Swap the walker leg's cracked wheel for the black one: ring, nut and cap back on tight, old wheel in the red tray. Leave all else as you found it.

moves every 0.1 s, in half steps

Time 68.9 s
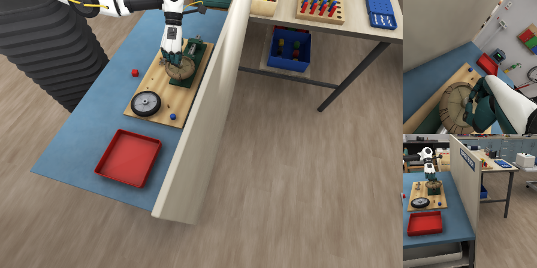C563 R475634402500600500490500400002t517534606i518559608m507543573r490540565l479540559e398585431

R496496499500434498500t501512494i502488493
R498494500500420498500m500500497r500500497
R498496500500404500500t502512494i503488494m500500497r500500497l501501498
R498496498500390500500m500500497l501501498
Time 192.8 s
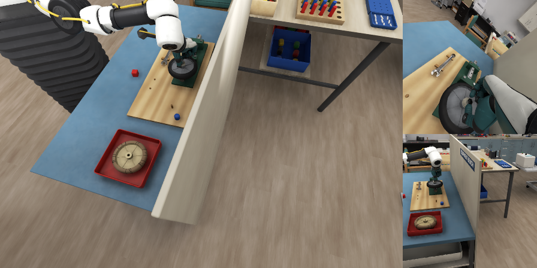C563 R480633402500600500527500596007t517531607i518563608m506543574r490540566l479539559e400581400

hold
hold
R498496502498502500500t500505500i500495500
R498496502498504500500
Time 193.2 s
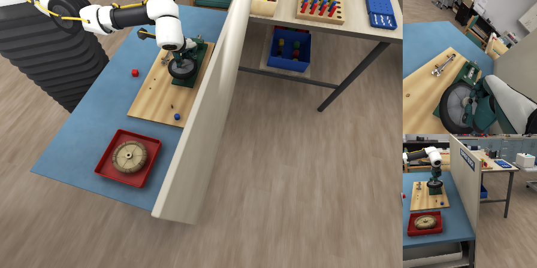C563 R479633402500600500527500596006t517532607i518562608m506543574r490540566l479539559e400581400

R496496501500506498500i501495500
R496494501500510498500t500498499i500499499
R496496501500528500500t501502497i501496497m500500499r500500499l500500499
R496496499500548500500t502507496i502491495m500500497r500500497l500500497
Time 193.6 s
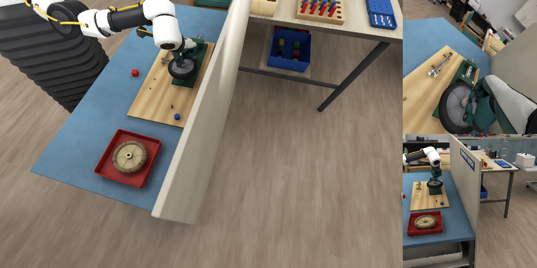C563 R480633402500600500537500593002t517533606i518559608m506543574r490540566l479539559e396586397

R494496499500560500500t502510495i502489494
R494496499500566500500m500500497r500500497l501500497
R494498501500576500500t501510495i502488493m500500497r500500497
R494498501500586500500m500500497l501501498
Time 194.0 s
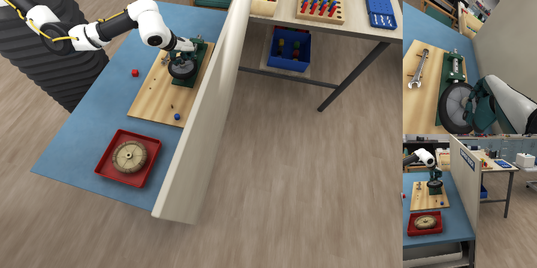C563 R480633401500600500576501564001t518535605i518559608m506543569r490540562l479539556e384597391

R492498501500594500500m500500497r500500497l500500498
R492498501500598500500t500509496m500500497l500500498
R493500503500600500500i503487493m500500497r500501497l500500498
R493500503500608500500
